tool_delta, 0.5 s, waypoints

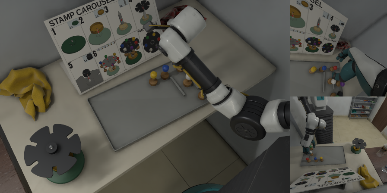R 102 681 619, 0 100 0, -3 0 100, 48, tips 15 15 124, 23 79 126, 6 79 126, -10 40 66, -21 40 59. Base. Camera 885, 1 85 52, 100 -2 0

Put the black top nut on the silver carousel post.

R478492513500500485493t500502500i500498500m500498500r500500500l500500500 B500500500
